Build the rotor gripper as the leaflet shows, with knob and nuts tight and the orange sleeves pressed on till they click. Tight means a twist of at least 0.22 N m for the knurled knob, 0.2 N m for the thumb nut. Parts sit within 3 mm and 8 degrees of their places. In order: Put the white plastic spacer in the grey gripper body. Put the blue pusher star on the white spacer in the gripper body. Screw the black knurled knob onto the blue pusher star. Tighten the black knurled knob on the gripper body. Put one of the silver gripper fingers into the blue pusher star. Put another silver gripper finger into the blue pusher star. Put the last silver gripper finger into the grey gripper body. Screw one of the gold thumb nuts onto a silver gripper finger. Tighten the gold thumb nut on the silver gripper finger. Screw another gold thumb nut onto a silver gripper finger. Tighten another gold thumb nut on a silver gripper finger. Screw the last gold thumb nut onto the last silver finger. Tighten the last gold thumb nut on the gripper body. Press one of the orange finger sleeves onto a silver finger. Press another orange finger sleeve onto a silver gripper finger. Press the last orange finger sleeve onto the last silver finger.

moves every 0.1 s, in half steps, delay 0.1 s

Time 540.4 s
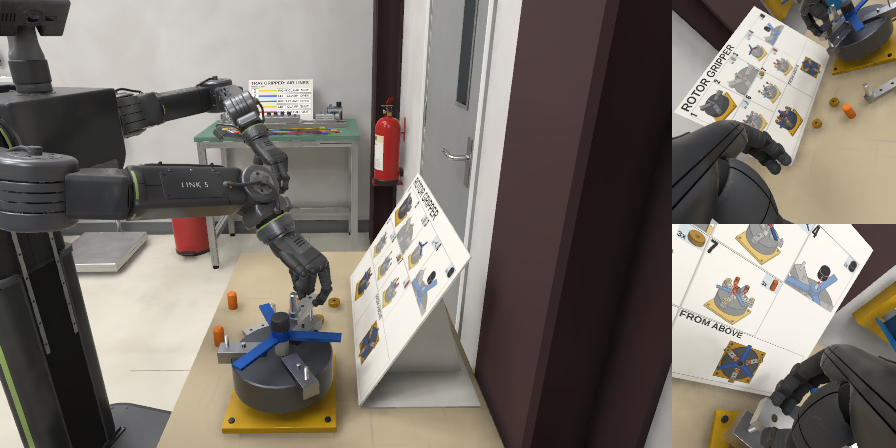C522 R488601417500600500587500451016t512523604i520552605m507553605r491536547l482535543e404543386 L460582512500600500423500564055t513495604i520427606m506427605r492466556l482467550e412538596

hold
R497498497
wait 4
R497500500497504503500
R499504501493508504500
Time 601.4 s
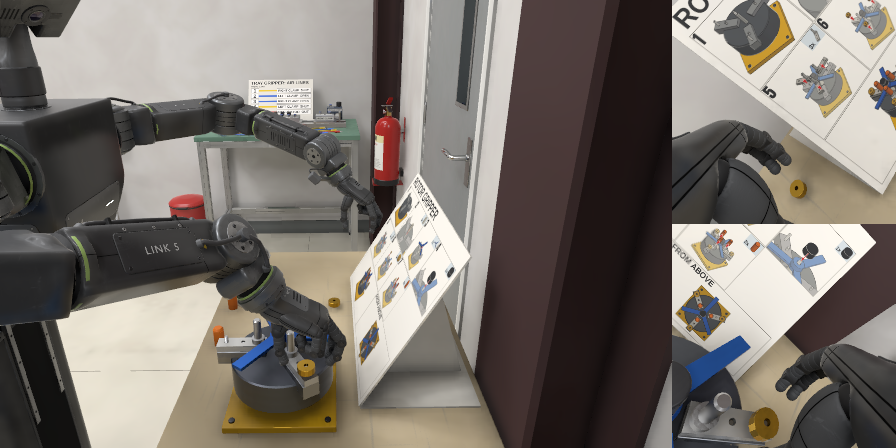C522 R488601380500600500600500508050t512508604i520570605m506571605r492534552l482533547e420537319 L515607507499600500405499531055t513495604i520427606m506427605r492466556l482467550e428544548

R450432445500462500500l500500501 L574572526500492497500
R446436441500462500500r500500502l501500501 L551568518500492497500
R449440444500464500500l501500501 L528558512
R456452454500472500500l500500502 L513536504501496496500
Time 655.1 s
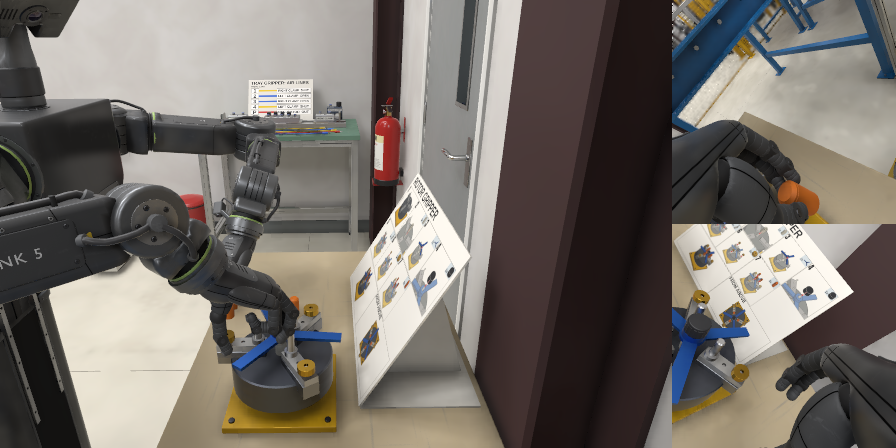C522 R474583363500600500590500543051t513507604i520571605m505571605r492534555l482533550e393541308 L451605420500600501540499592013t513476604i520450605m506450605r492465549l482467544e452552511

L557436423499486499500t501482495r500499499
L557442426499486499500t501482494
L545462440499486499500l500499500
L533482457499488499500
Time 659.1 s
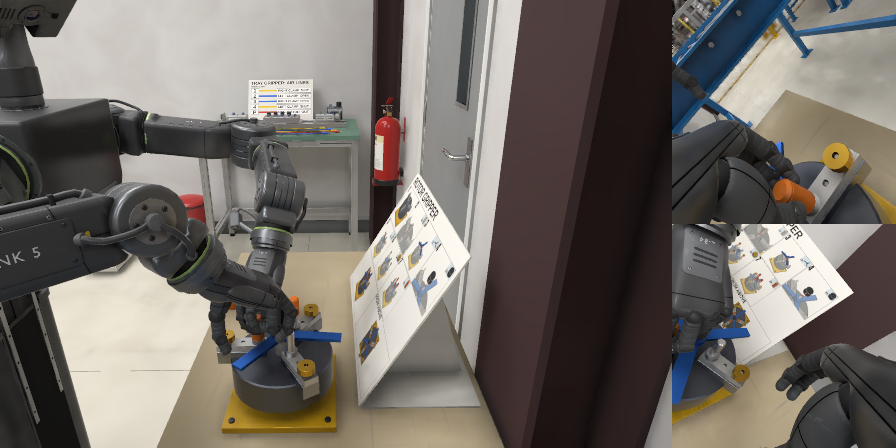C522 R474583363500600500590500543051t513507604i520571605m505571605r492534555l482533550e393541308 L468602399500600500525500597011t512475604i519451604m503452604r492464547l482465543e455551491

L500494503
L499490501
L499490501
hold
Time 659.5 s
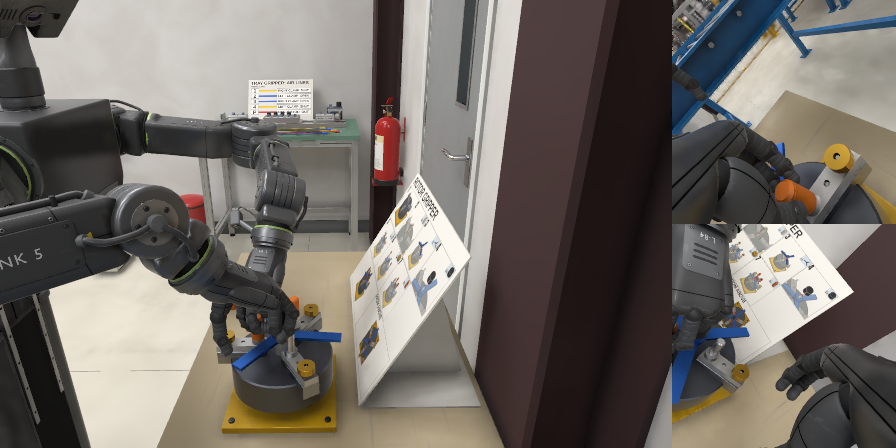C522 R474583363500600500590500543051t513507604i520571605m505571605r492534555l482533550e393541308 L468601399500600500525500597012t512475604i519451605m503452605r492464547l482465543e455551491

hold
L499494501t501486496i499507498m501506497
L499496501t500501500i500501500m500501500
L499498501i500499500m500499500
Lt500501500i500498500m500499500
L500498503t500501499m500498499
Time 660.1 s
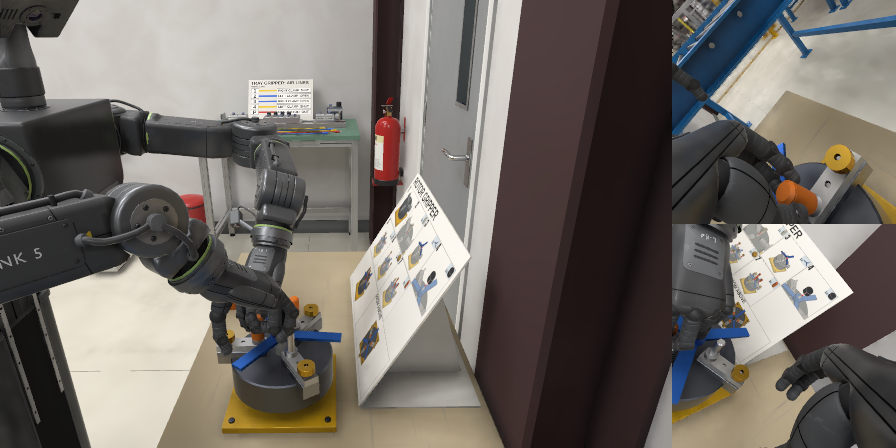C522 R474583363500600500590500543051t513507604i520571605m505571605r492534555l482533550e393541308 L468601399500600500525500597015t512477604i520450605m503450605r492464547l482465543e455551492

L499496501t500502500i500497500m499497500
L499492501t500507500i500490500m500490500r500500501l500500502
L497488503t500512500i500485499m501485500r500503503l500501503
L497474503t500512500i500485500m502484500r500502505l501503503
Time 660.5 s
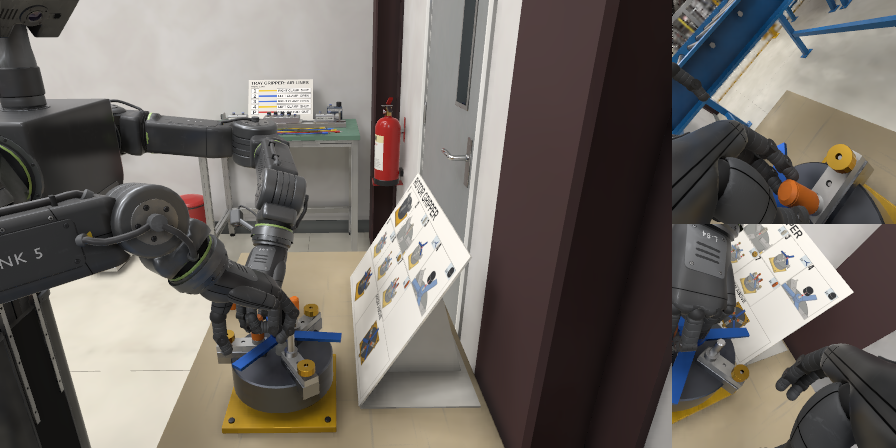C522 R474583363500600500590500543051t513507604i520571605m505571605r492534555l482533550e393541308 L468600398500600500525500597023t512480604i520445605m502446605r492464548l482465543e456551491

L497460506m502490500r500501503l500501504
L491448520r500500502
L485446539r500500502l500500502
L473472570m501499500e494478569
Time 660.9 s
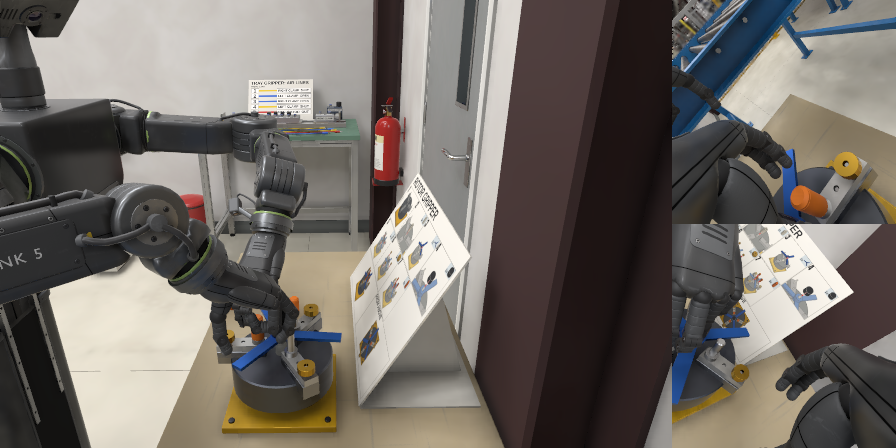C522 R474583363500600500590500543051t513507604i520571605m505571605r492534555l482533550e393541308 L468594399501600500525500597049t512492604i520430605m504431605r492466552l482467548e456548493

L466504594r500500502l500500501
L461530610r500500502l500500501
L458540612
L458546612l501500501
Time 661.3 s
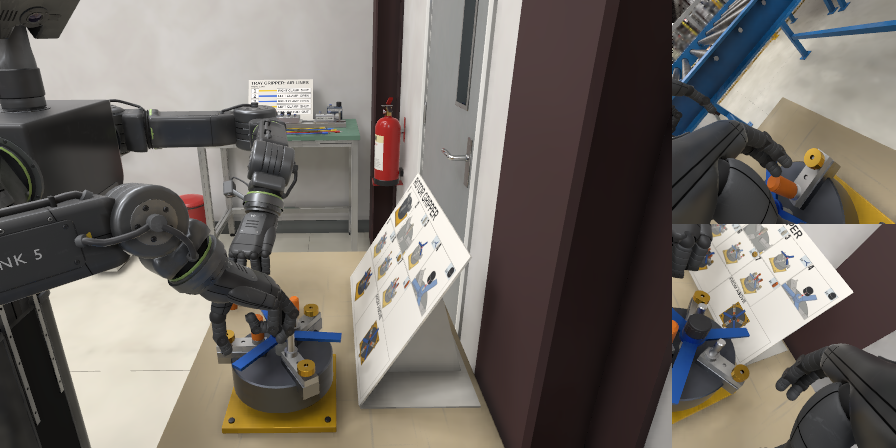C522 R474583363500600500590500544051t513507604i520571605m505571605r492534555l482533550e393542308 L464592411501600500525500597050t512492604i520430605m505430605r492466554l482467549e454546508

L458550612e454522605
L458550612e447520601
L458550612e440520596
L458552612501500501500e432520596
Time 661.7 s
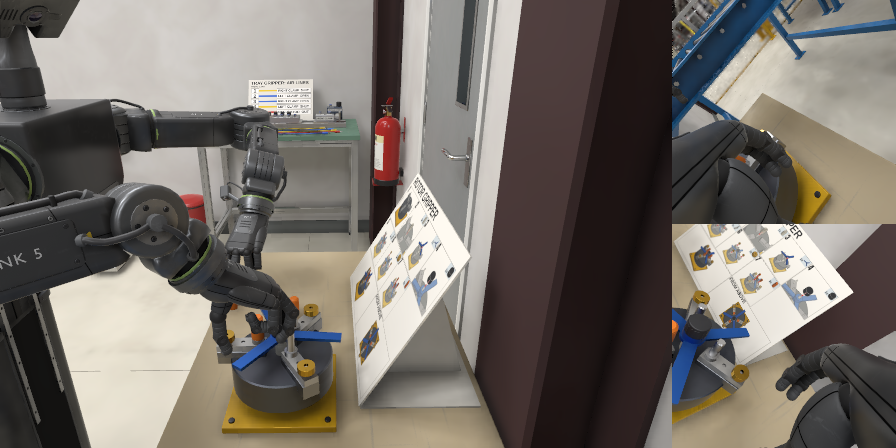C522 R474583363500600500590500544051t513507604i520571605m505571605r492534555l482533550e393541308 L456601433501600499525500597050t512492604i520430605m505430605r492466555l482467550e446550527

L458552609e426518590
L460554605e423516582
L463554600
L470552579
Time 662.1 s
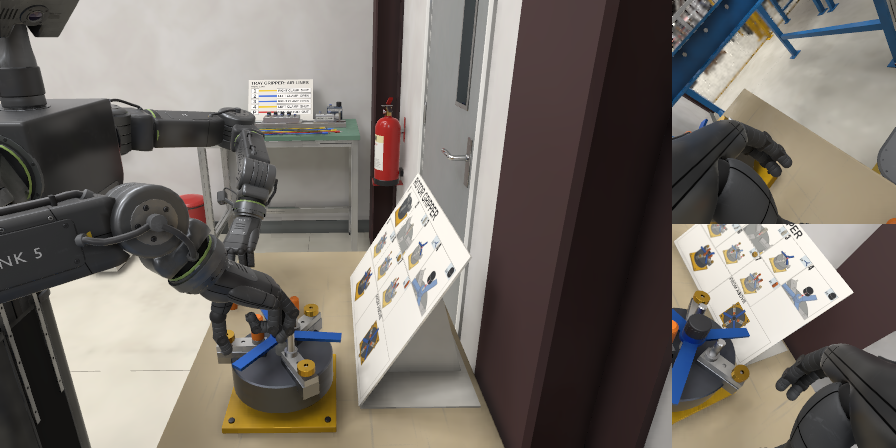C522 R474583363500600500590500544051t513507604i520571605m505571605r492534555l482533550e393541308 L450609450501600499525500597050t512492604i520430605m505430605r492466555l482467550e433553543

L479544553
L488530528
hold
hold
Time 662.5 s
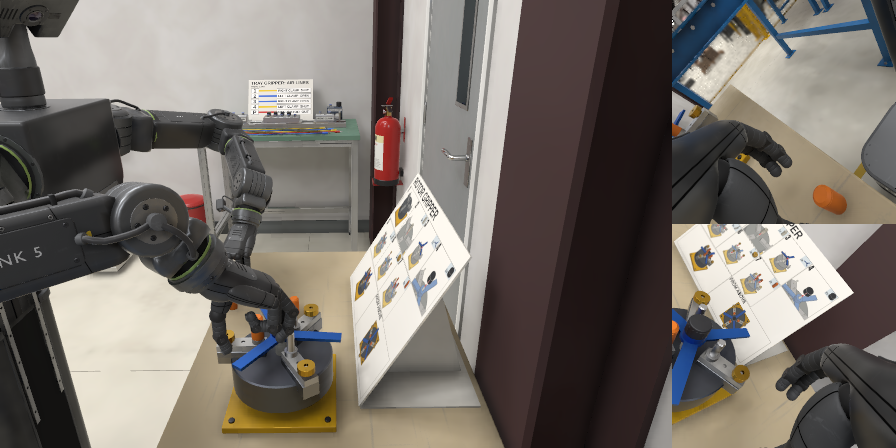C522 R474583363500600500590500543051t513507604i520571605m505571605r492534555l482533550e393541308 L445617463500600500525500597050t512492604i520430605m505430605r492466555l482467550e424556551

hold
hold
L492510500t500494500i500505500m500505500
L486520500
L483532500i500505500m500505500
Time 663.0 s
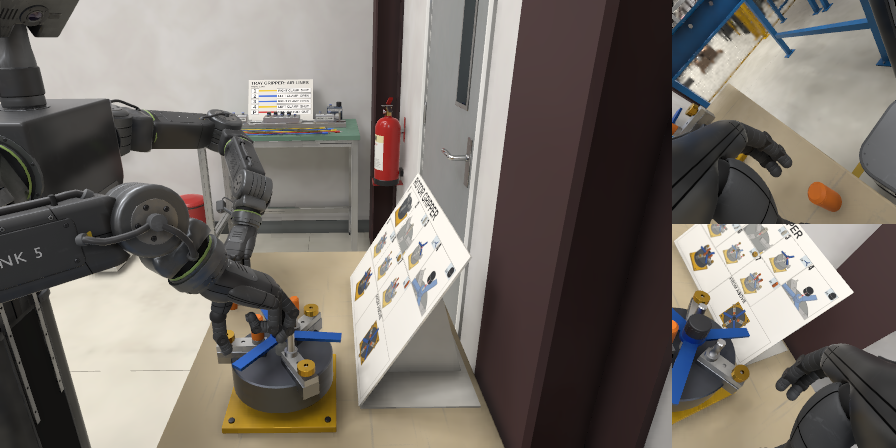C522 R474583363500600500590500543051t513507604i520571605m505571605r492534555l482533550e393541308 L445619464500600500525500597048t512491604i520431605m505431605r492466555l482467550e424556551

L484538501t500496500i500505500m500505500
L489536500t500496500i500505500m500505500
L493530501t500496500i500505500m500505500
Lt500496500i500505500m500505500
